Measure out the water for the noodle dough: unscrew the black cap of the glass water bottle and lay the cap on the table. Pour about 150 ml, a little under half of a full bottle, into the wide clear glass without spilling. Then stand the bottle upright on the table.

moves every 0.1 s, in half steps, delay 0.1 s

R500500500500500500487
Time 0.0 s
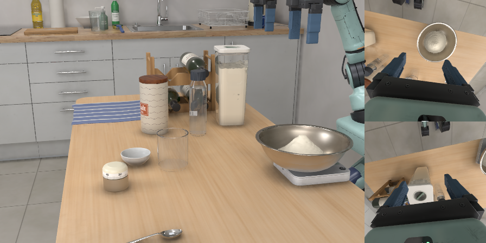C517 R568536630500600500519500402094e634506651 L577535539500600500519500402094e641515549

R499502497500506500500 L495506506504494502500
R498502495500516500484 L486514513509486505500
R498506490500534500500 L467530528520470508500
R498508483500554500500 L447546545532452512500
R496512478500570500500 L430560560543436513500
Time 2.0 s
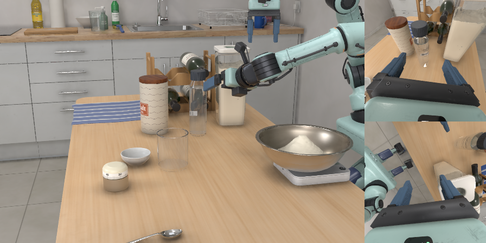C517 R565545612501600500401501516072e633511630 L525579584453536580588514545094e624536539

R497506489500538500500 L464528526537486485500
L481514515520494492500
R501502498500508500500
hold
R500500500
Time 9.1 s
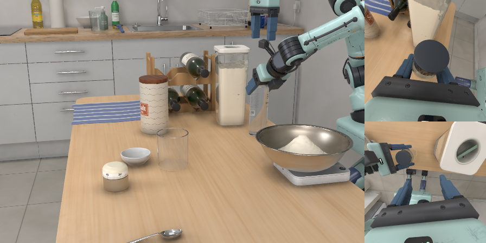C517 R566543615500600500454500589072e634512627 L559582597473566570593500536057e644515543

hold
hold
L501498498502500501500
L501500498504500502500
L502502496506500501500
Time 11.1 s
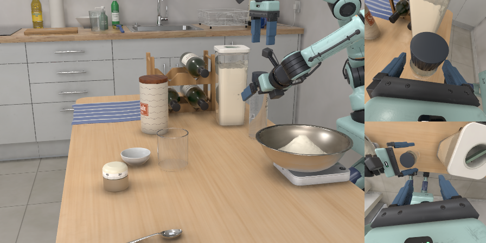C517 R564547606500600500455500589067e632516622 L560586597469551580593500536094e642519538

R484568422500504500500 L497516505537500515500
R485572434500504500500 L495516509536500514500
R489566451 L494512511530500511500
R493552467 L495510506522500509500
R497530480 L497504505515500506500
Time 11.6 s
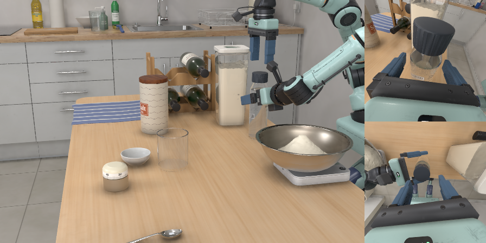C517 R561560594500600500457500590067e630521615 L559589598466529589593500536094e637527532

L499502502
hold
R500502500
hold
hold
R498506499 L499502502500500500492
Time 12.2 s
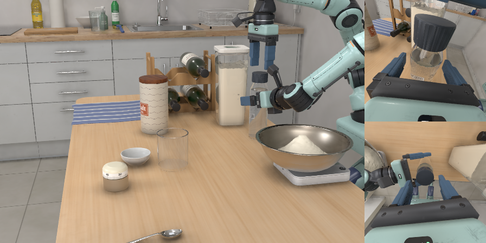C517 R561562592500600500457500590067e631522614 L559589598465526590593500536094e637528531

R496512500 L499502502500500500484
R496524498 L496502503
R494532499 L494500503
R496538498 L494500503
R498538499
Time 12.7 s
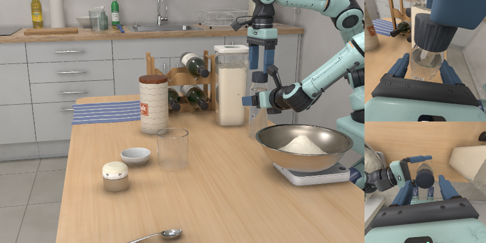C517 R560566592500600500457500590067e631522613 L558590599465526590593500536078e636529531

R498532499 L497502501
R500524500
R500514500e506506489
R500508500e505506491
hold
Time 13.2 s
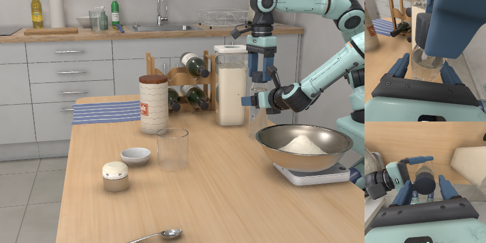C517 R560571592500600500457500590067e632523611 L558590599465526590593500536078e636529531

R500500500500500500460 L500498500500500500460
R500500500500500500460 L500498500500500500460
R500500500500500500460 L500498500500500500460
R500500500500500500490 L500500500500500500490
R500500500500500500490 L500500500500500500490
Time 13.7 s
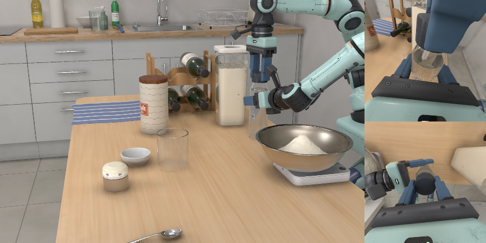C517 R560571592500600500457500590048e632523611 L558590599465526590593500536061e636529531

R500500500500500500490 L500500500500500500490
hold
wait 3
R500500500500486500500
R500500500500468500500
R500500500500440500500
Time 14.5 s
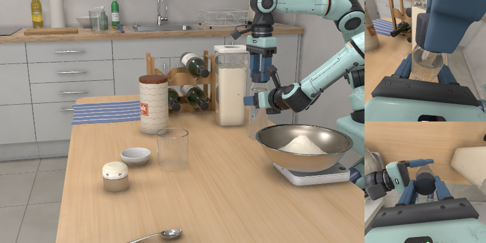C517 R560571592500600500456500590048e632523611 L558590599465526590593500537061e636529531

R500500500500410500500 L502500501500506500500
R500498500500382500500
R500498500500362500500 L502500501500510500500
R499498502500352500500 L502500501500510500500
R499498502500348500500
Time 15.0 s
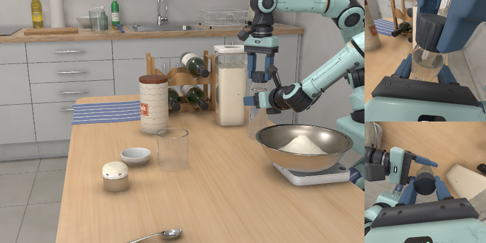C517 R560571592500600500411500545048e631520616 L558590599466526590593500536061e636529531

R499498502500348500500 L502500501500504500500
R499498502500348500500e491488527 L502500501500504500500
R500498500500350500500
R500498500500350500500 L502500501500504500500
R500498500500350500500 L502500501500504500500
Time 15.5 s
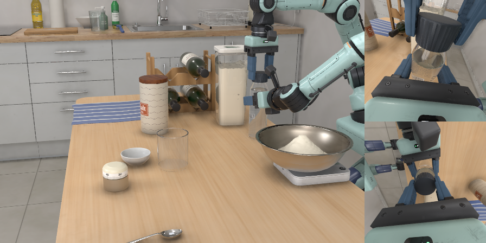C517 R560571592500600500415500448048e629518622 L558590599468526591594500533061e635530531

R500498500500348500500 L502500501500506500500
R500498500500348500500 L502500501500506500500
R500498500500348500500 L502500501500506500500
R500498500500350500500
R500498500500350500500e490498519 L502500501500506500500
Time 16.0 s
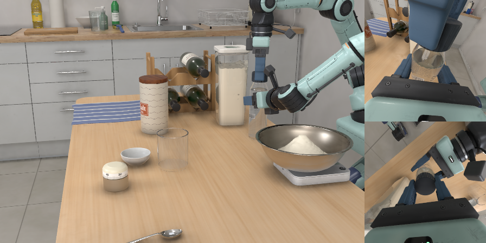C517 R560571592500600500500500400048e626516628 L558590599471526592595500530061e634530531

R500498500500350500500
R500498500502348501500 L502500501500506500500
R500498500500348500500 L502500501500506500500
R500498500500348500500
R500498500500348500500 L502500501500506500500
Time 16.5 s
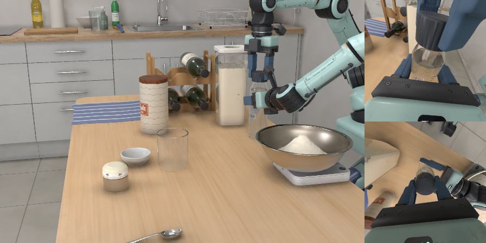C517 R560571592500600500585500448048e624516632 L558590599474526593596500527061e633531532

R500498500502350501500
R500498500500350500500 L502500501500504500500
R500498500500350500500 L502500501500504500500
R500498500500348500500e491502513
R500498500500348500500 L502500501500504500500
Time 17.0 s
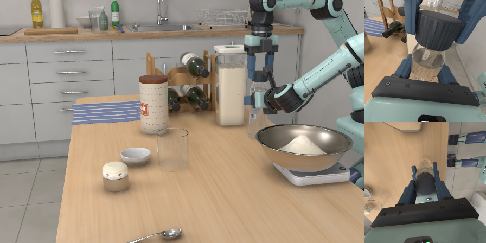C517 R560570592500600500589500545048e621517636 L559590599477526594597500524061e632532532

R500498500500348500500 L502500501500504500500
R500498500500348500500
R500498500499348502500
R500498500500352500500 L502500501500502500500
R500498500500372500500
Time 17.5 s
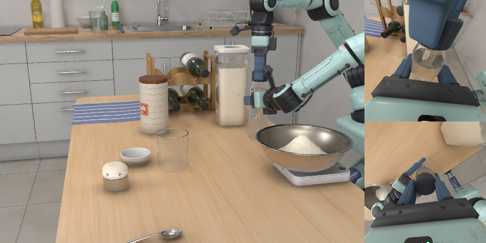C517 R560570592500600500508500600048e619517639 L559590599478526594597500522061e632532532

R500498500500398500500 L500500500500502500500
R500494500500434500500
R500492500
hold
hold
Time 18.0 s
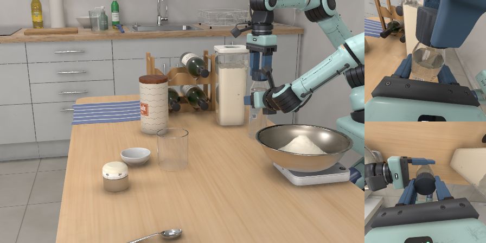C517 R560569592500600500453500588048e618518640 L559590599479526594598500521061e632532532

hold
hold
R500494500
R500486500
R502470501
R504458505
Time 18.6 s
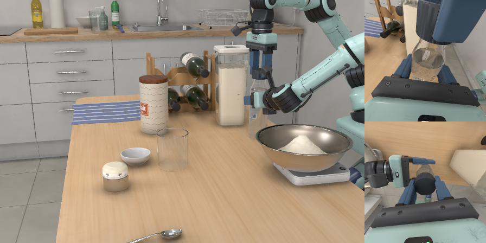C517 R560567592500600500453500588048e618518639 L559590599479526594598500521061e632532532

R512456511500504500500
R520460517500506500500
R534472527500510500500
R541484533500512500500 L499498497
R546492538500514500500 L494492490500496500500
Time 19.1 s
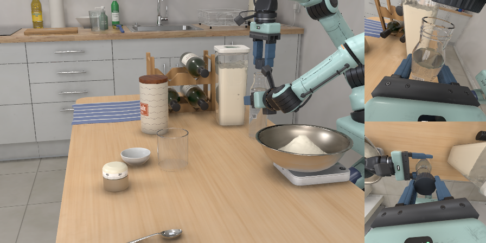C517 R564561595500600500455500590048e620516641 L559590599479526594598500521061e632532532

R548500538500514500500e544464550 L488484476500488500500
R541516530500516500500 L474474446499476502500
R531538523500516500500 L462464421499466502500
R515572510500518500500 L451464395499458502500
R501600498500520500500 L439468380500454500500
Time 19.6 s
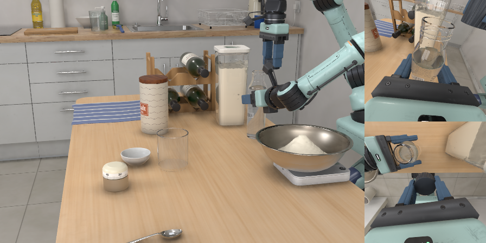C517 R572565601500600500466500594048e628509651 L554586589465526590593500536061e636529530

R491622491500522500500 L433474373500452500500
R487632486500522500500 L428478370500452500500
R485636485500522500500 L425484371500450500500
R483638484500522500500 L420488372502450501500
R483638484500522500500 L417494373502450501500
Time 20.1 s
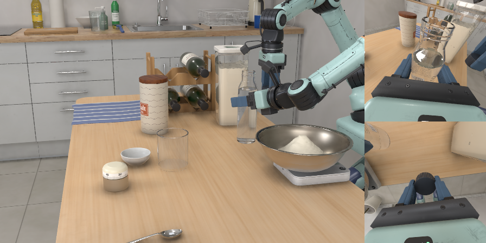C517 R570590599500600501480499598048e623512648 L540582564438526574576500564061e640528527

R485634485500522500500 L415496374500450500500
R487622486497520501500e468534458 L412498375500450500500
R490606488497516501500 L410496378500448500500
R493582492 L406498383500450500500
R496558495499506502500 L404496386500450500500
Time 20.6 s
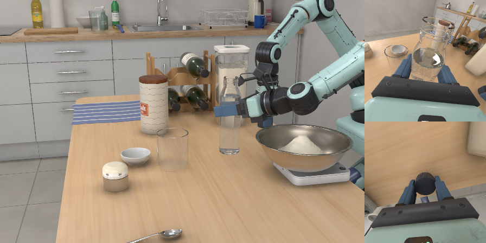C517 R567613596500600500493500600048e616519640 L522582540417526549551500586061e637533525

R498538499 L400498389500450500500
R500524500 L399498391500450500500
L399498395500450500500
L403500404500454500500
L420498424500462500500
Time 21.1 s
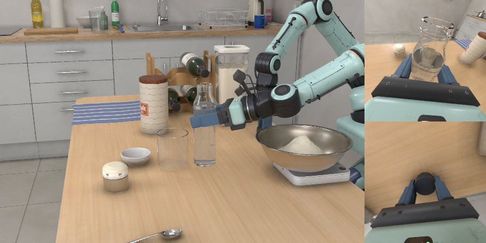C517 R567618596500600500494500600048e615521639 L503583518406526519520500598061e627544527

R500502500500500500525 L440498446499470502500
L465496468
hold
hold
hold
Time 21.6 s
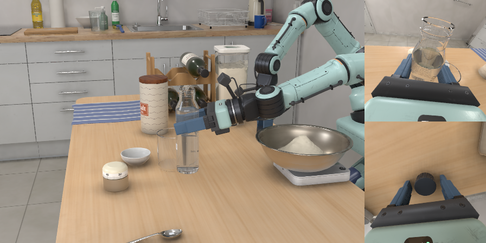C517 R567619596500600500494500600073e615521639 L495583511404526507507500600061e621551530

R502498501
hold
hold
hold
hold
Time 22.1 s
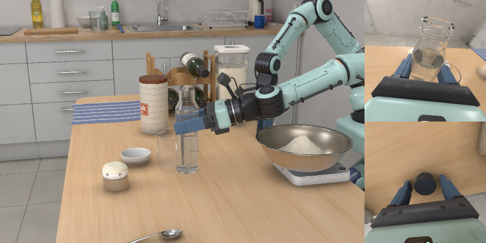C517 R567618596500600500494500600073e615521639 L495583511404526507507500600061e621551531

L501496503
hold
hold
hold
hold
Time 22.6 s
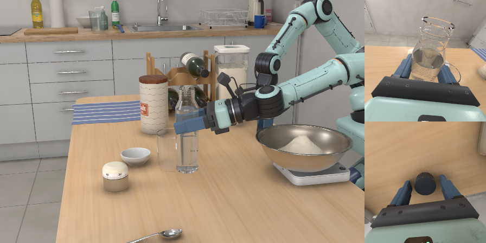C517 R567618596500600500494500600073e615521639 L495583511404526507507500600061e621551531

R500490500 L503496499495500497500
R500478500 L503496499488500494500
R499454502 L504496497472500488500
R501434503 L504496497461500484500
R503414511 L503500495449500480500
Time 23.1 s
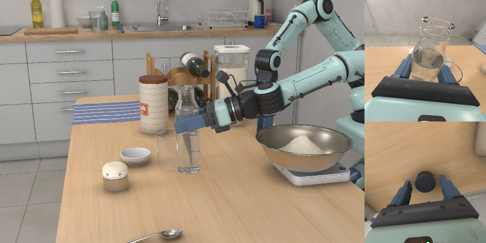C517 R567613596500600500494500600073e616519640 L495583511405531504508511599061e620549533

R506404519 L504504493446500478500
R509396530 L504510493442500477500
R512392538 L504514493443498475500
R514392543 L504520493441498476500
R513398545 L504524493441498476500
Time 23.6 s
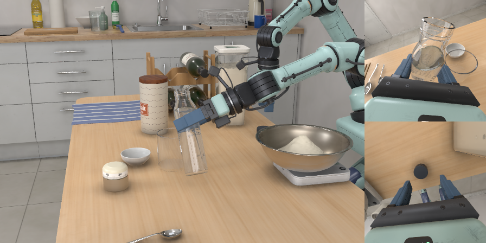C517 R568593601500600500494500600073e623513649 L495586510411545489512545588061e616546543

R510416537 L504530493441500476500
R508438527 L505536494441500474500
R505462516 L505534491445500476500
L505532491448500479500
L505522491455500483500
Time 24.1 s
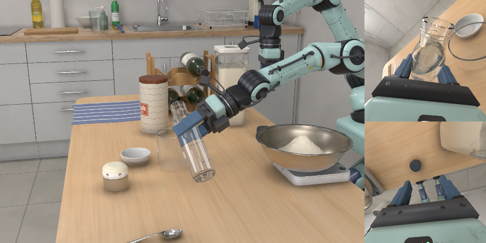C517 R570581607500600500494500600073e626510655 L496593508419551470522572565061e611549555

L504516493463500485500
L505508494471500487500
L505500494474500489500
L505496494476500490500
L503492495474500489500
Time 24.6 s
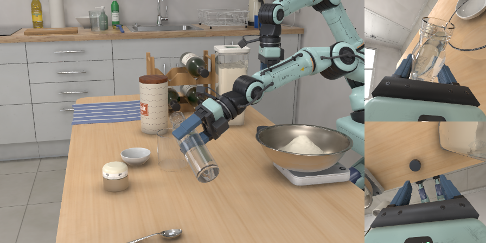C517 R570581607500600500494500600073e626510654 L497595506424550460529582549061e609552561

L502490496474500489500
L502488496473500491500
L503486499475500491500
L504484497476500490500
L504482497476500490500
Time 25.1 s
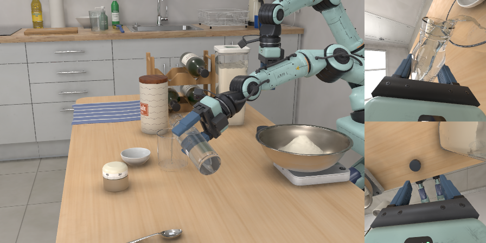C517 R570581607500600500494500600073e626510654 L497593506427548452534587535061e607555566

L501480498476500490500
L500482500480500492500
L500484500483500493500
L502488501488500496500
hold
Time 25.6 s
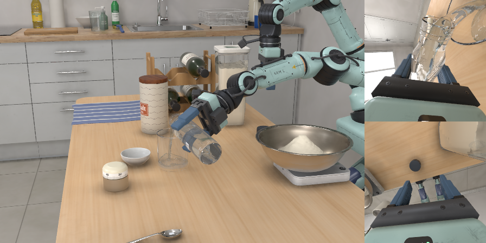C517 R570581607500600500494500600073e626510654 L497590505430546446539589524061e607557569

L502496501
hold
L500498500498500499500
hold
hold
